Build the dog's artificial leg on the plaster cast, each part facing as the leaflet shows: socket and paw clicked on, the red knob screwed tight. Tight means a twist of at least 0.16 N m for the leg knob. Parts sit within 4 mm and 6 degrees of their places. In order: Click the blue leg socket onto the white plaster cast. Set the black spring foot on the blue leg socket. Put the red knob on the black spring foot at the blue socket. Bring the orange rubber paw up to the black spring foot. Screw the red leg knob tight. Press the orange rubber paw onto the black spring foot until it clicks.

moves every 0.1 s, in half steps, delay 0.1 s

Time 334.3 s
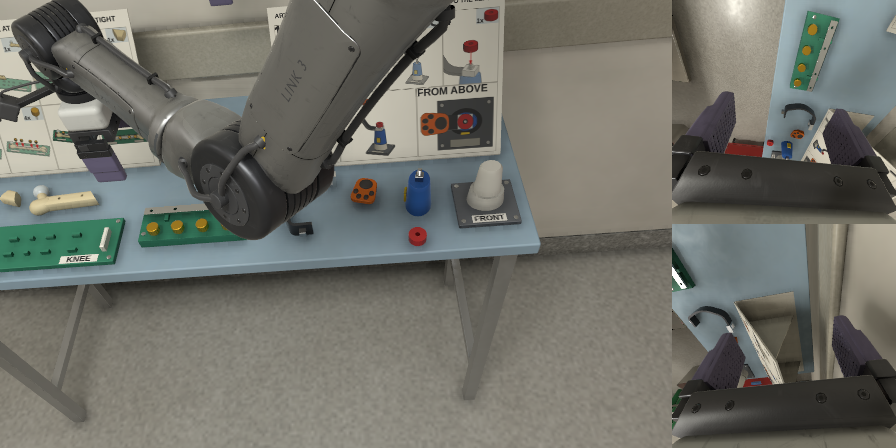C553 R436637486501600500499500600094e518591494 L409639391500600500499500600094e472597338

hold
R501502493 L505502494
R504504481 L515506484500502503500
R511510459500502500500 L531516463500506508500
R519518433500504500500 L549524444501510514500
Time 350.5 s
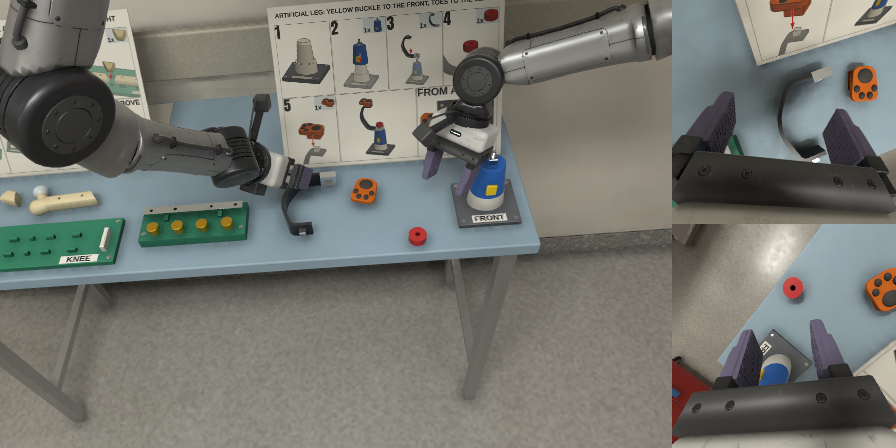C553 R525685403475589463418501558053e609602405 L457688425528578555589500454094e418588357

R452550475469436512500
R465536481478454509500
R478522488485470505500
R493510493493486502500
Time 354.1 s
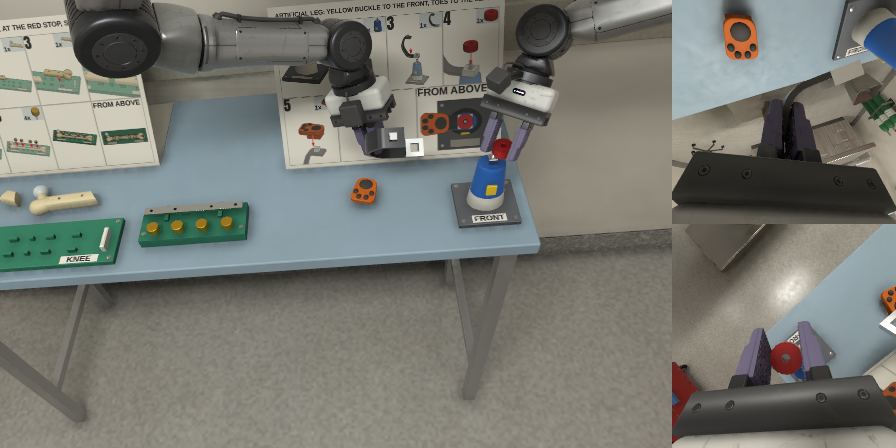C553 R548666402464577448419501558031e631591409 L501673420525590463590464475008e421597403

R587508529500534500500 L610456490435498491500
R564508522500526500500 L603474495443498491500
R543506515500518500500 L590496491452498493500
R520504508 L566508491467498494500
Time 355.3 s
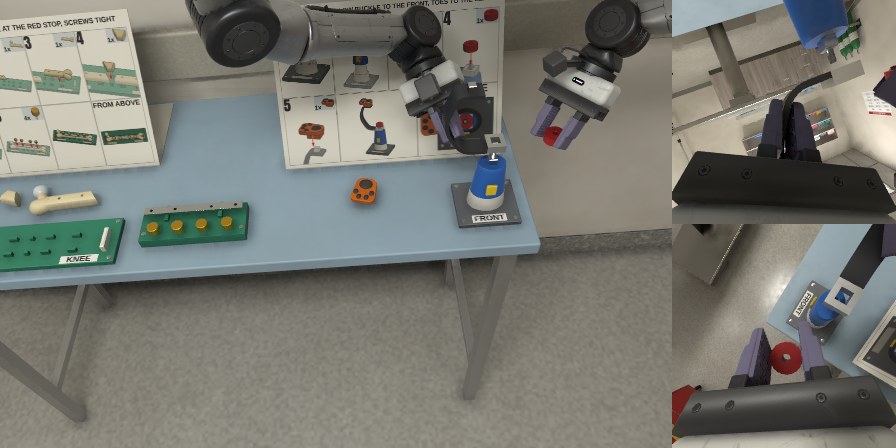C553 R566667408453577458435501576031e646580403 L530670417532554422587450501008e455605415

L500526497500502494500
L501522501
L500516503
L500510503
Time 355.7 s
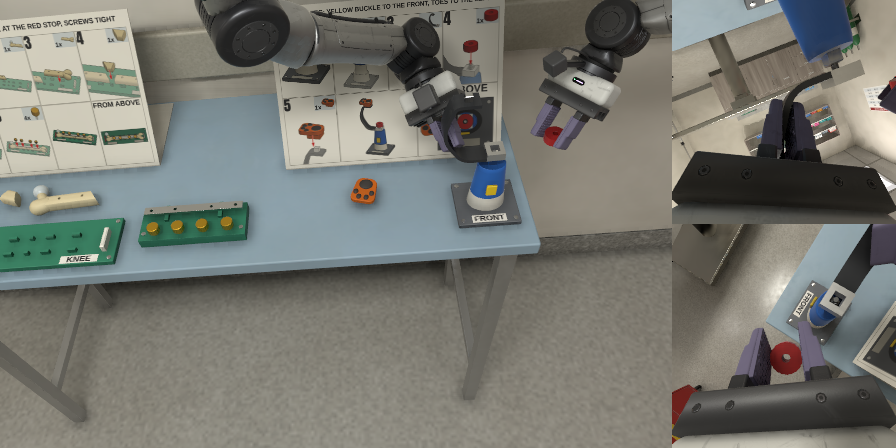C553 R566667408453577458435501576031e646580403 L530674417533552421585447501008e458605415

L501506501
L499504501
L496504499
hold
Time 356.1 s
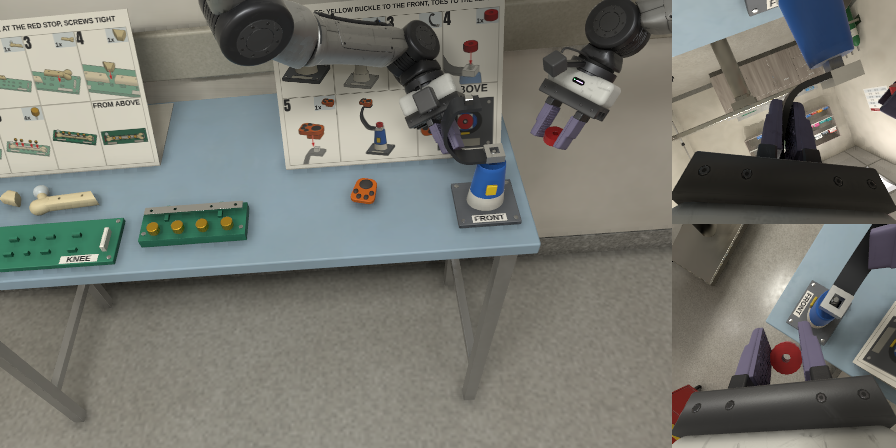C553 R566667408453577458435501576031e646580403 L530676417533552421585447501008e459605415

L498502496500500500500
L503500497
L504500498
L503504503
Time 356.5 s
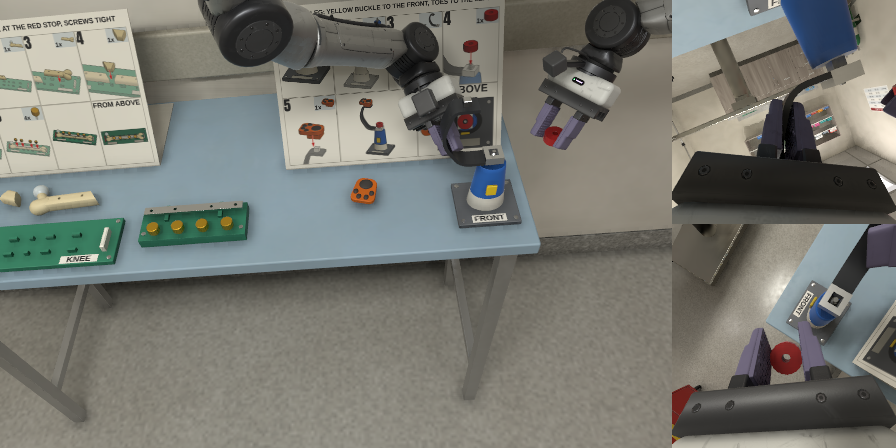C553 R566667408453577458435501576031e646580403 L530676416533552421585447501008e459605415

L500510503
L499512501
L499510501
hold
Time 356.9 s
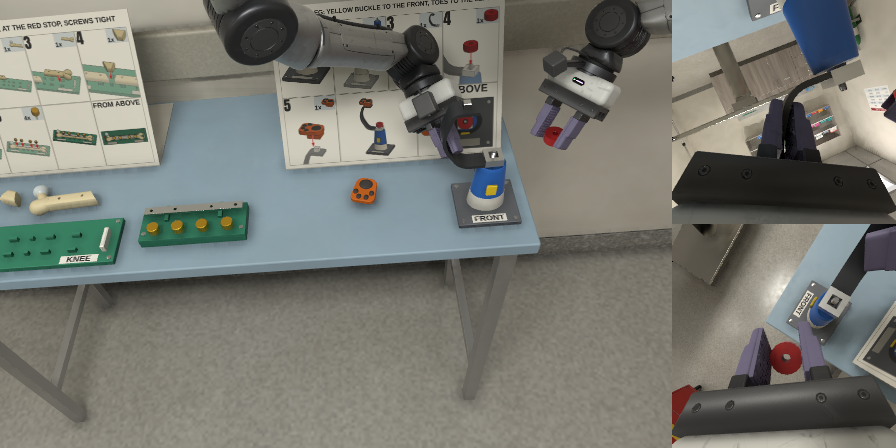C553 R566667408453577458435501576031e646580403 L530678416533552421585447501008e460605415

hold
hold
L501500501500500500524
L501498501
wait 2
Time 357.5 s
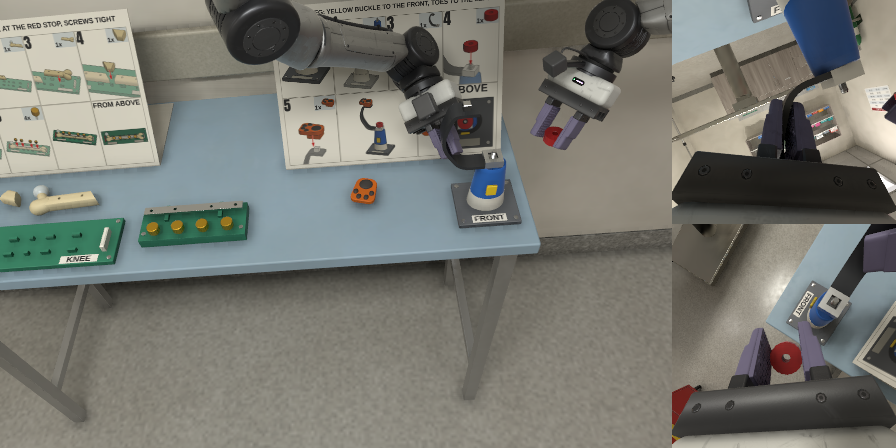C553 R566667408453577458435501576031e646580403 L530678417533552421585447500008e461605416

hold
hold
hold
hold
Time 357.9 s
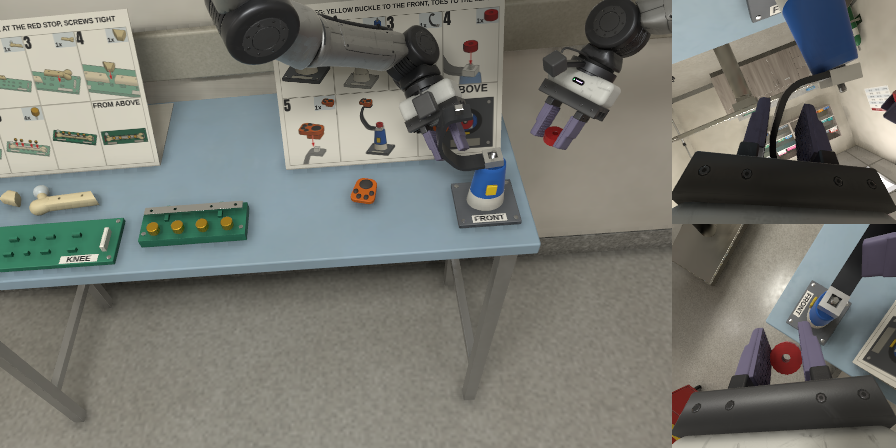C553 R566667408453577458435501576031e646580403 L530678417533552421585447500032e461605415

L496494504500500500540
R499500501 L492488512500500500540
R489500503 L483478525500498500534
R476502505 L477472533501494501500
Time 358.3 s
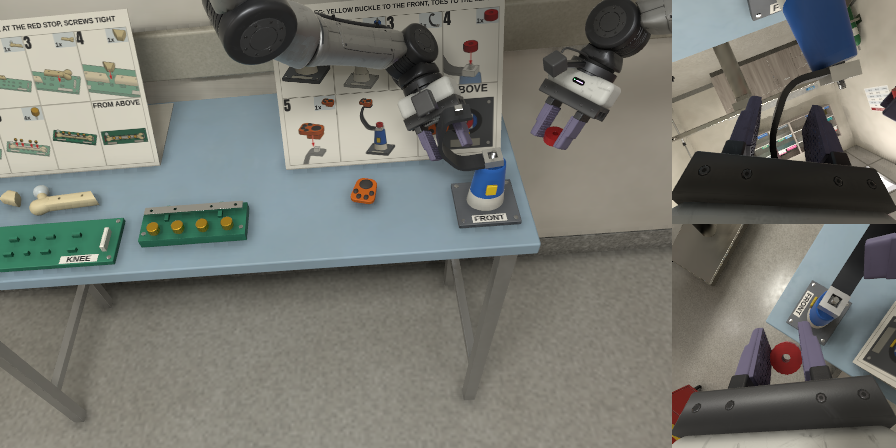C553 R566667408453577458435501576031e646580403 L530677418533552421585447500050e460605416

R452506507 L468480541507482507500
R432510511500502500500 L461494545512468511500
R421510511 L454516547518450519500
R425508513 L449532546519438526500
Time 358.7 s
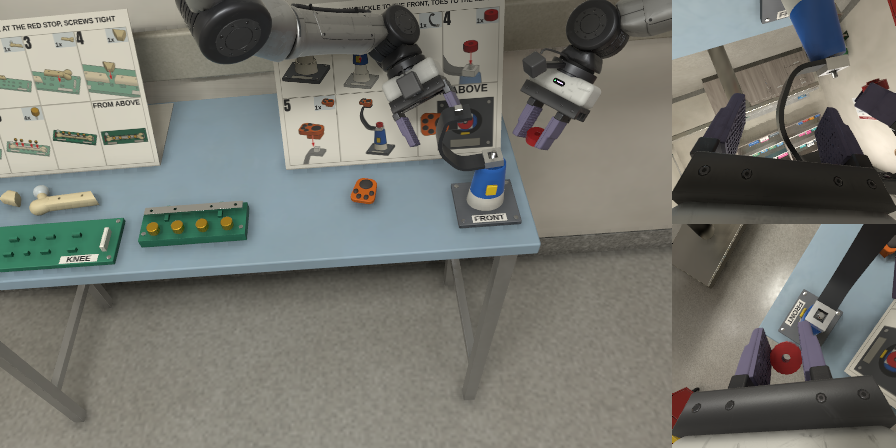C553 R557668410452577458435501576031e640585405 L524673426540557428587451508075e450604415

R447506510 L446542540518430530500
R468504508 L443546535515426533500
R486502503 L444546519511426538500
R494500500 L445546501507426539500
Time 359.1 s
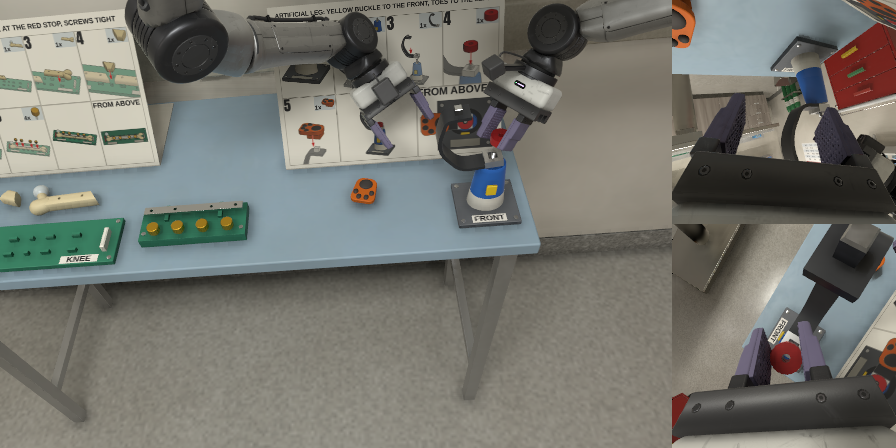C553 R545670412452577458435501576031e632591407 L512680434553574459583466544075e437603405

L447544481500426538500
L448542465494426538500
L453540459490432534500
L460534460490442529500e512498437
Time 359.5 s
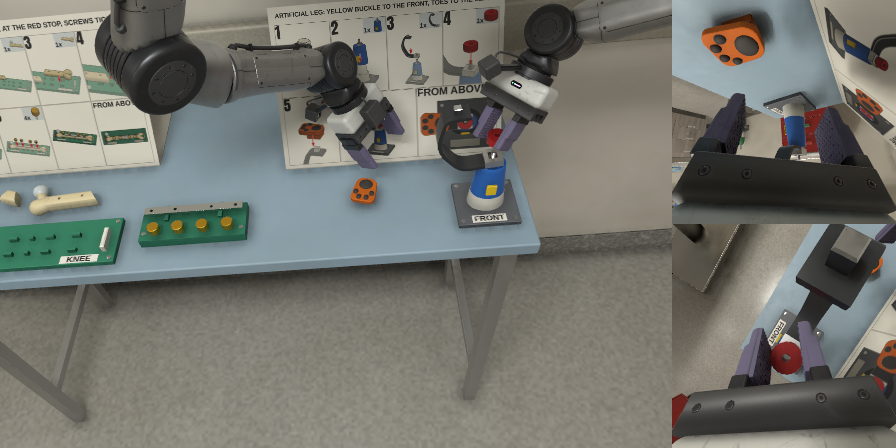C553 R544670412452577458435501576031e631591408 L500689431544588485556486581075e434603389

L468526470489458520500
L478518480492472514500
L490510490496486507500
hold
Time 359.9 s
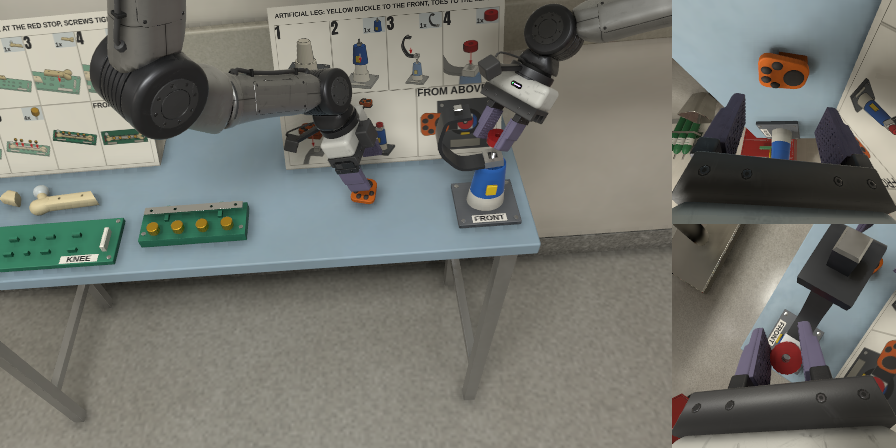C553 R544670412452577458435501576031e631591408 L493694424534594491529499596075e436602379

hold
hold
R500508500
R500514500
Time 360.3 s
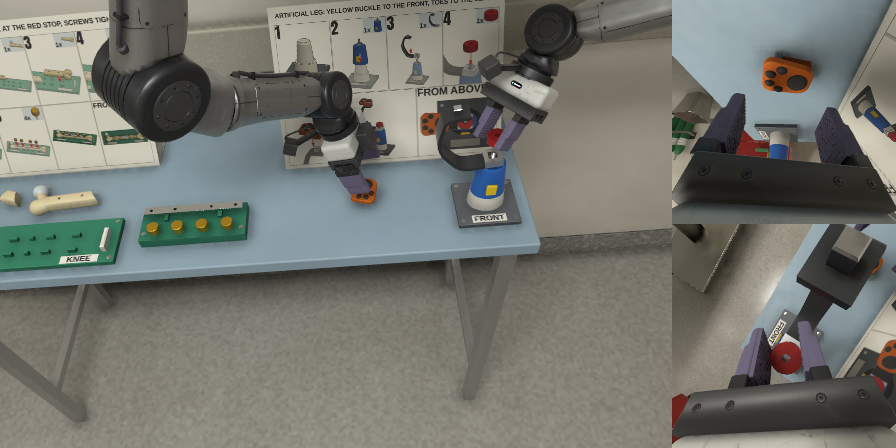C553 R544670412452577458435501576031e631591407 L493694424533594491527500596075e436602379

R500516500 L499508501
R500516500 L499520501
R500514500 L497536503
R500510500 L496548504
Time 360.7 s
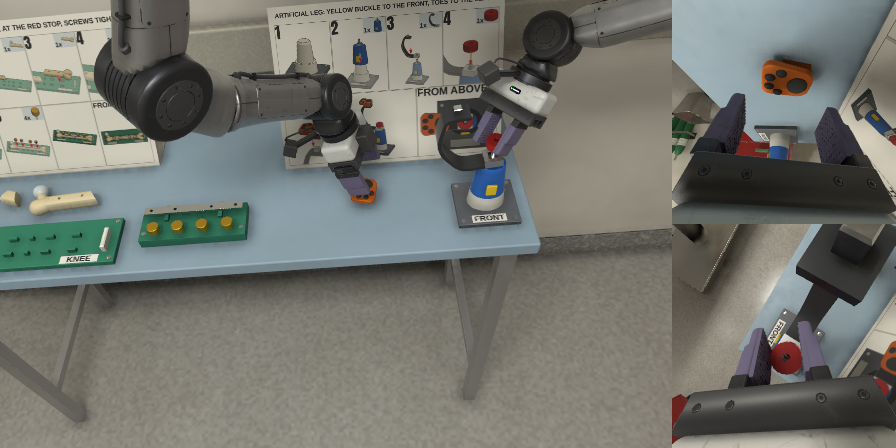C553 R544673412452577458435501576031e630592407 L493696424533594491527500596075e437603379

R499508501 L496548502
R499512501 L499542499501500501460
R499514501 L499528499501500501460
R499516501 L500516500500500500460
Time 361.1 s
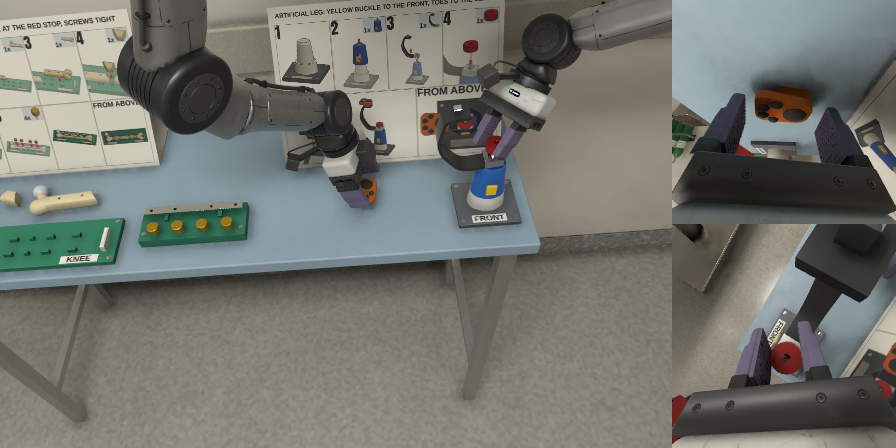C553 R544674412452577458435501576031e629592408 L493706424533594491527499596075e442605384

L497506500500500500460
L497500500500500500460
R500516500 L497498500500500500490
L499498501500500500490
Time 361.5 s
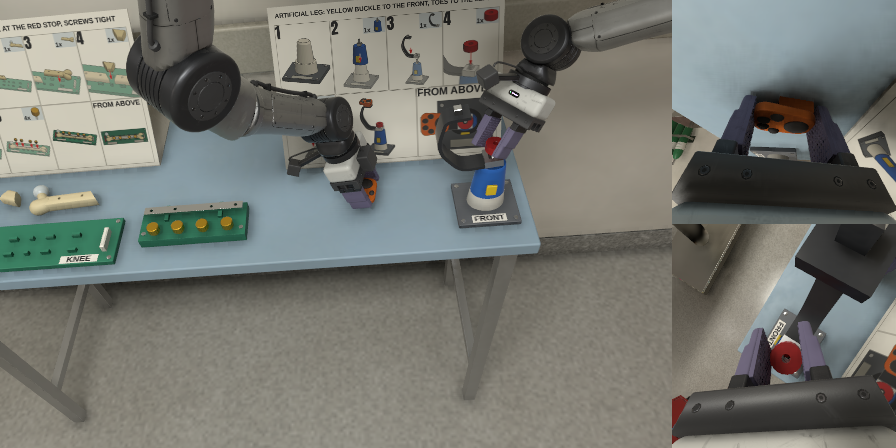C553 R544675412452577458435501576031e629593408 L493708424533594491527499596055e443605385

L500500503500500500490
hold
L501500501
hold
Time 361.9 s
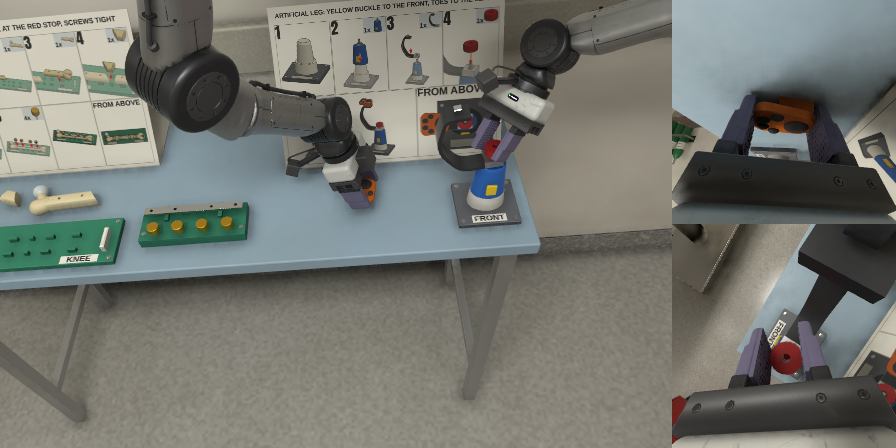C553 R544675411452577458435501576031e628593407 L492708424533594491527500596054e443605385

hold
hold
R503502506500500500515
R503500506
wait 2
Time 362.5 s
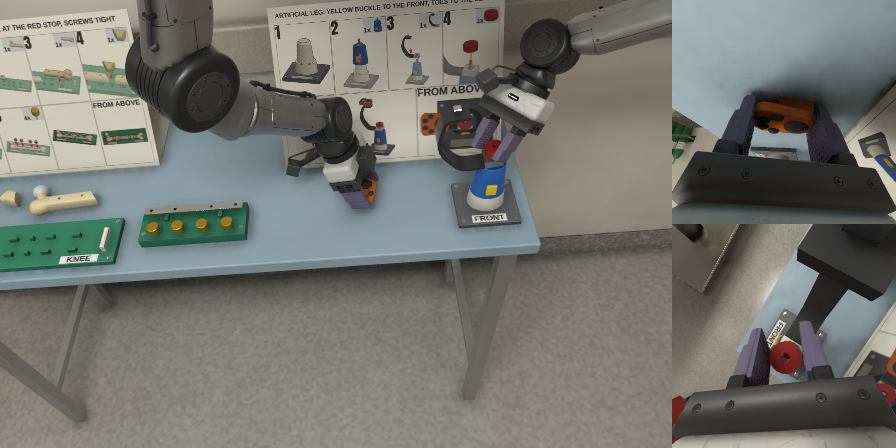C553 R544675412452577458435501576038e628593407 L493708424533594491527500596054e443605385

hold
hold
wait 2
R500490500 L500490500
R500480500 L501478501
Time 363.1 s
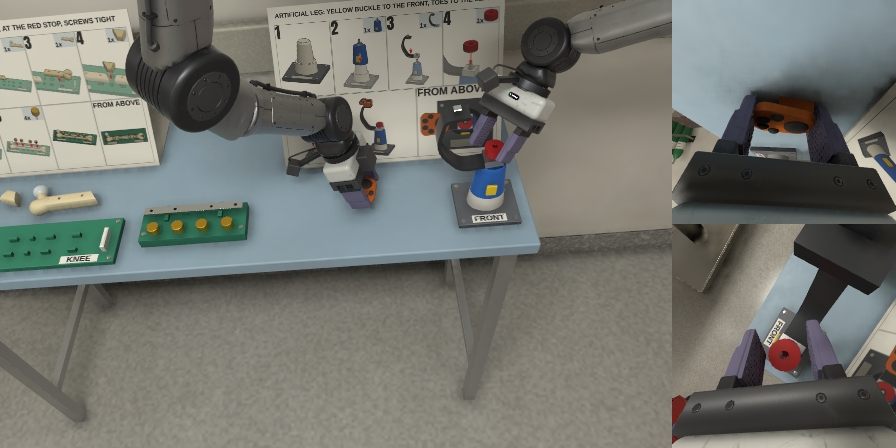C553 R544675412452577458435501576046e629593408 L493708424533594491527500596054e443605385

R500472500 L503458503500504500500
R497474500499500499500 L512440505500510500500
R495482506494500495500 L524418509500520500500e467490494
R493492510490500490500 L537402513500528500500e469492507
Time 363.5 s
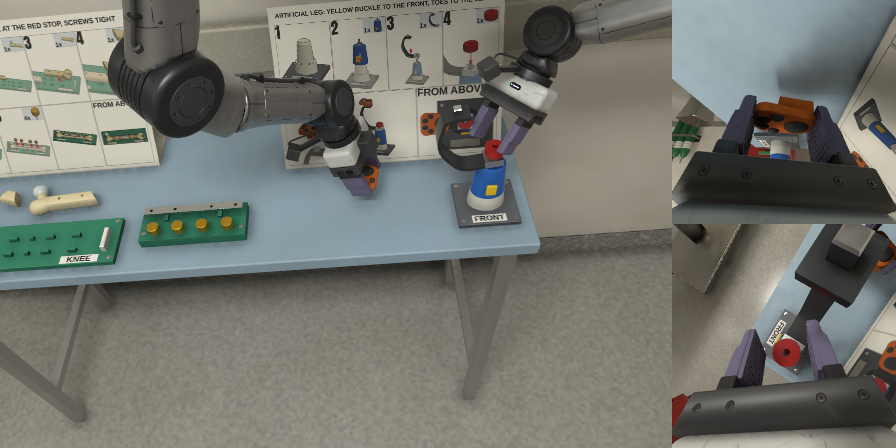C553 R544670412453577458435502576046e631591408 L494698425532594490531499595054e439604382

R491502513487500491500 L547388517500536500500e477496522
R489506512487500491500 L552382518499542499500
R492508509490500493500 L552380521500546500500
R497508506496500496500 L550380519500546500500
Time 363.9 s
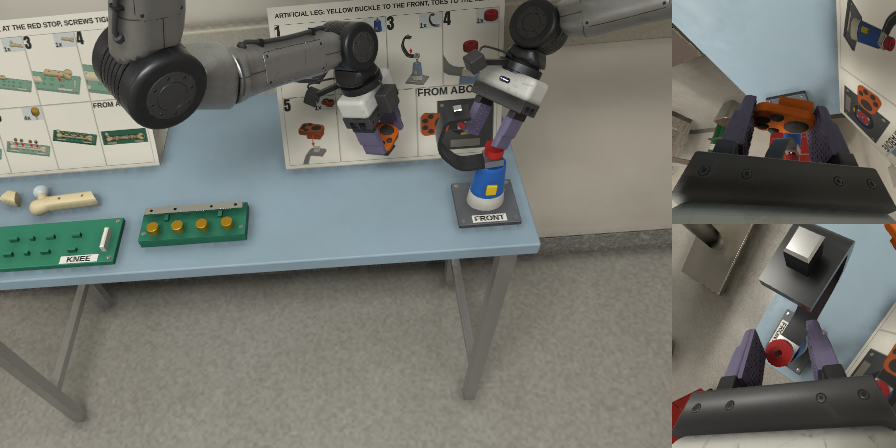C553 R542670415458576451436513576046e627593411 L503675428529594482555499584054e434603385

R499508501 L553384511499548499500
R500506500 L558392499497552500500
R499504501 L566408479499564501500
L574422459500574500500e555510567
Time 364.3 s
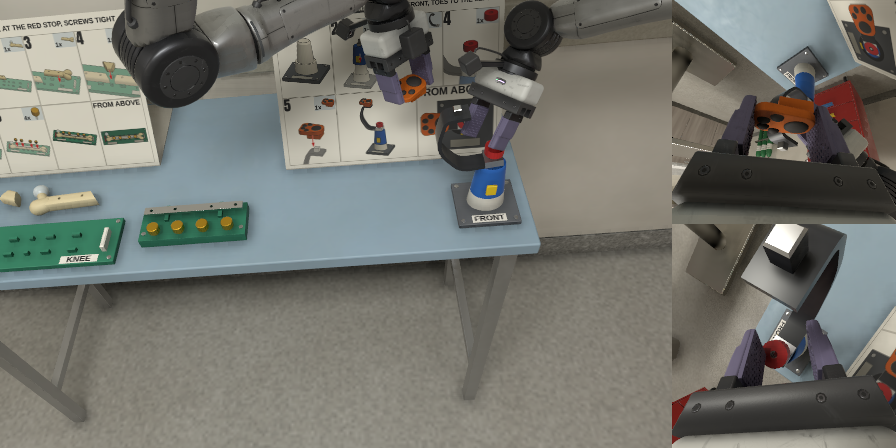C553 R542672415459576450436514575046e625594412 L514652430521594473580499560054e437604395

L573440442499576499500e563508561
L566454441497572500500
L550468449499556501500
L533480468500536500500
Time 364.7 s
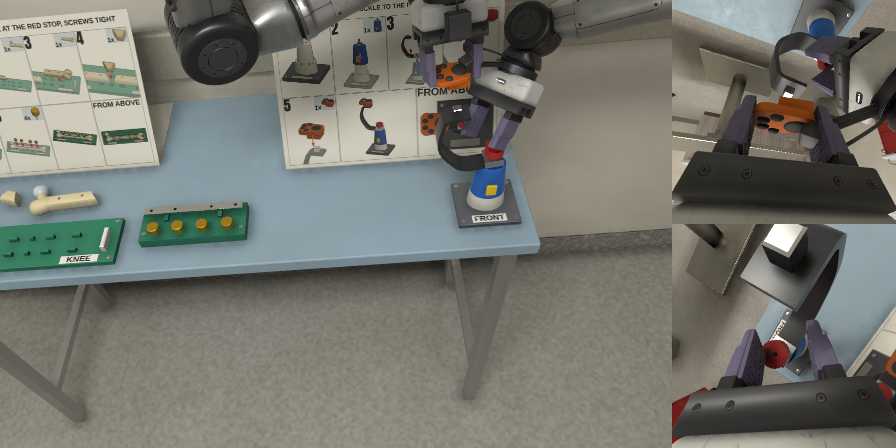C553 R542672415459576450436515575046e625594412 L529640420505594466599499512054e449606407

L515490484500518500500
hold
hold
hold
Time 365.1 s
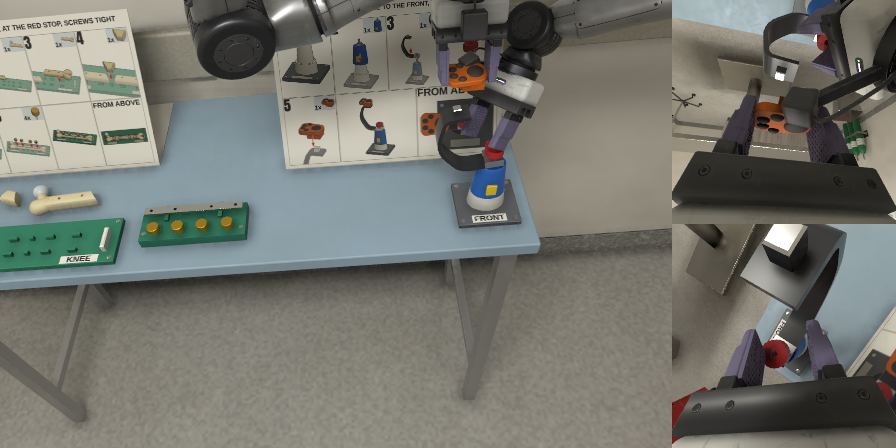C553 R542672415459576450436515575046e625594412 L532638417501594466600500500054e454606410

R494502497 L500500500
R486502495
R474502498
R469504507
R478504518
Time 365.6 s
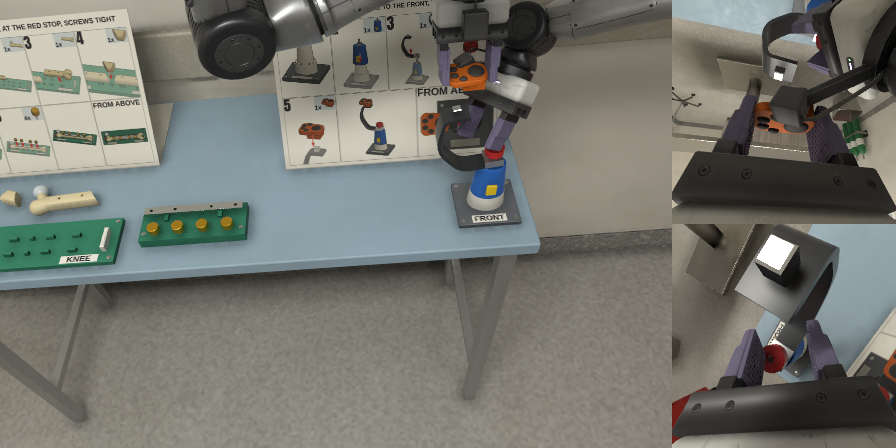C553 R539672415459576450436515575046e624594413 L532638417501594466600499500054e454606410

R494504527
R508502527
R521502522
R530502506
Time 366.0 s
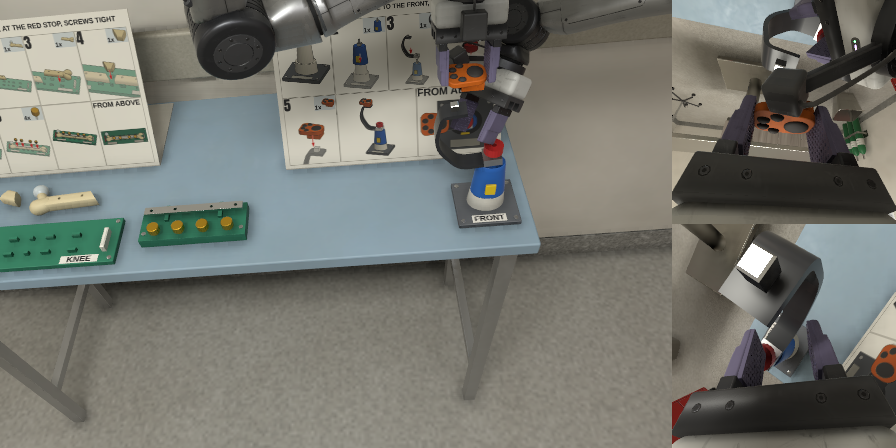C553 R539671419459576450436515575046e622595415 L532638417501594466600500501054e454606410

R529504489
R519504477
R506504467
R490504466
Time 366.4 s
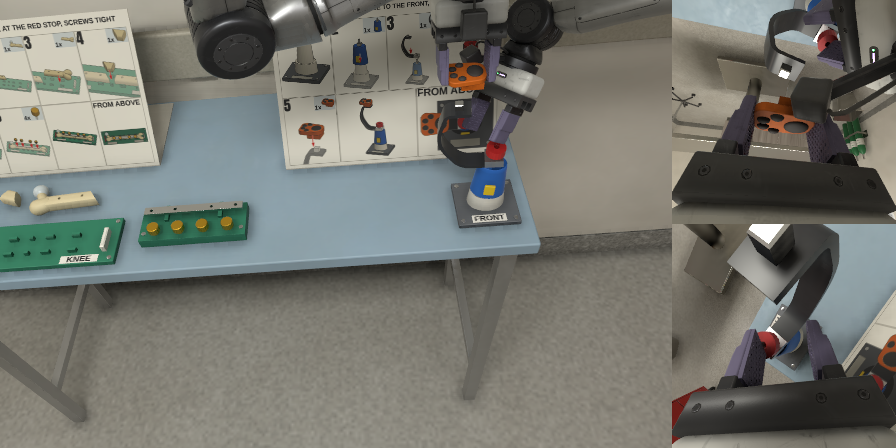C553 R543671418458576450436514576046e625593414 L532638417501594466600499501054e454606410

R476504475
R467502491
R466502507
R478504521
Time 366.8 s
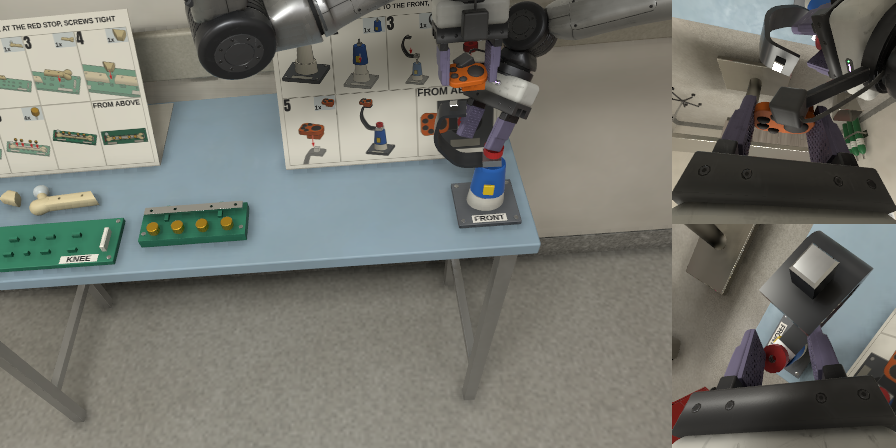C553 R539672415459576450436515575046e624594412 L532638417501594466600500500054e454606410

R495502528
R510502528
R523502522
R530502506
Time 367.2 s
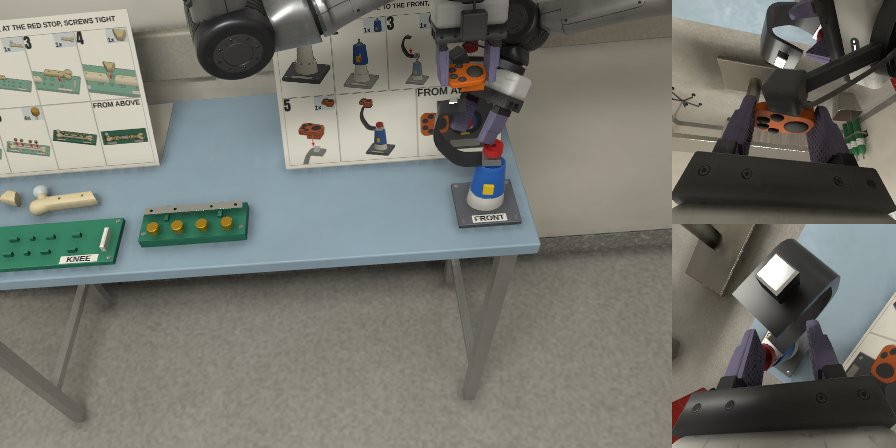C553 R538672419459576450436515575046e622595415 L532638417501594466600500501054e454606410

R529502489
R519502477
R506504470
R490504469
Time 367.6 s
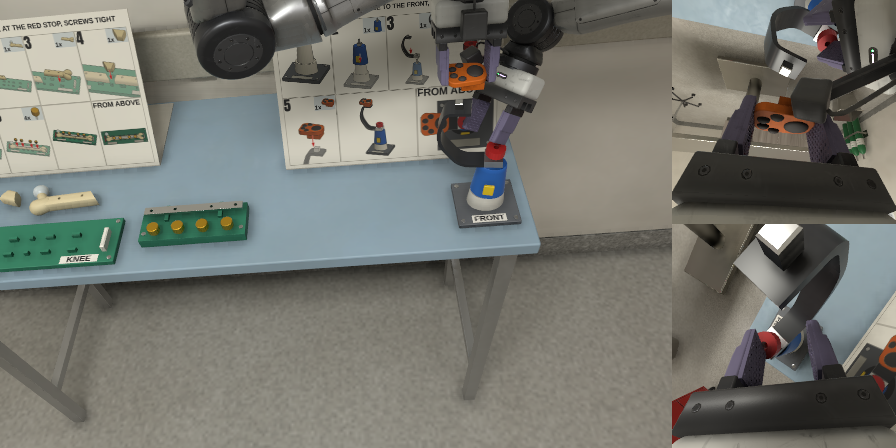C553 R543672418458576450436514576046e625593414 L532638417501594466600499501054e454606410

R475504477
R467502491
R468502508
R480502522
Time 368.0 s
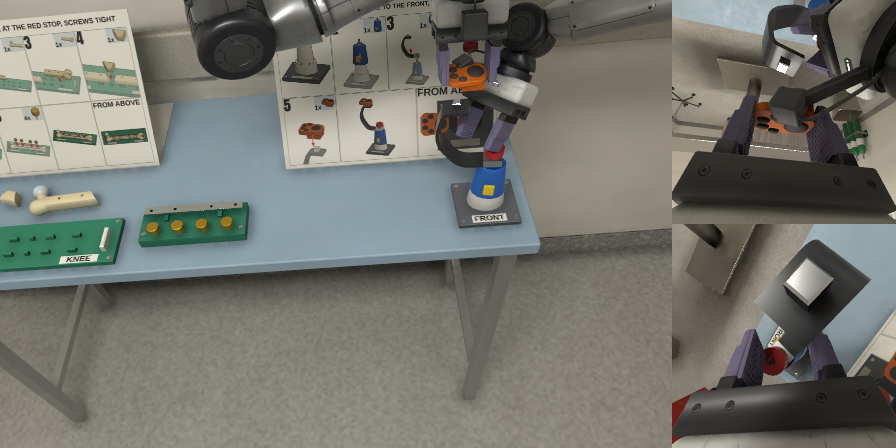C553 R539672415459576450436515575046e624595412 L532638417501594466600500500054e454606410

R497502530
R511502529
R525502520
R528502505
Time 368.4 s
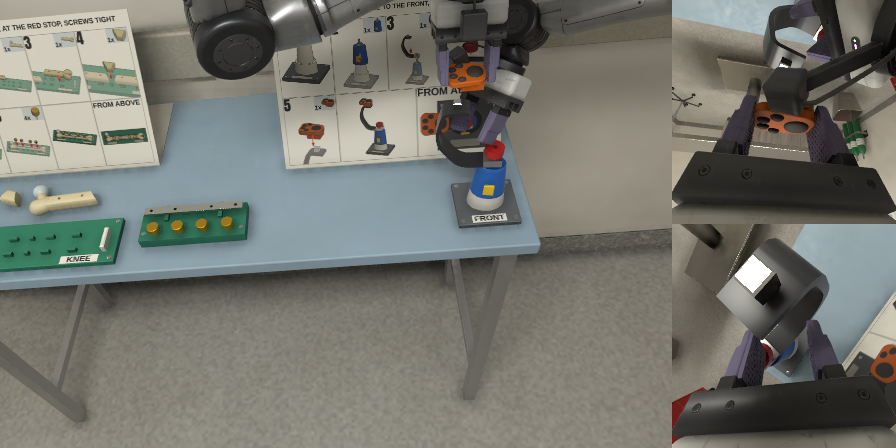C553 R539672420459576450436515575046e621595415 L532638417501594466600500501054e454606410

R528502488
R520504475
R506504467
R489504468
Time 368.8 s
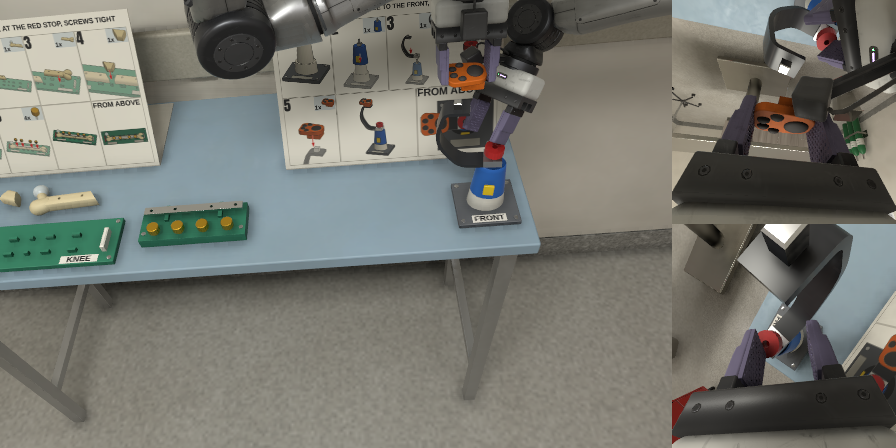C553 R543672418459576450436514576046e625593413 L532638417501594466600499501054e454606410

R474502475
R467502494
R469502510
R481502523
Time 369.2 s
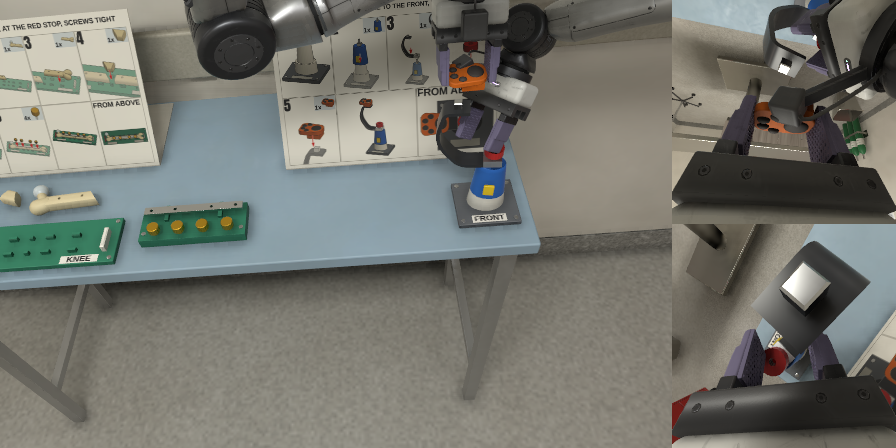C553 R539672415459576450436515575046e623595412 L532638417501594466600500501054e454606410

R495502531
R510502531
R523502522
R528502505
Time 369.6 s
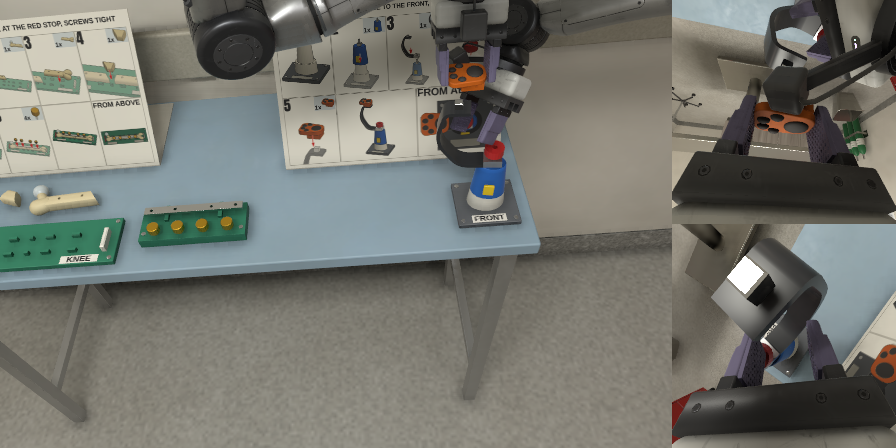C553 R539672420459576450436515575046e621595415 L532638417501594466600500501054e454606410

R528502488
R520504475
R506504467
R489504468
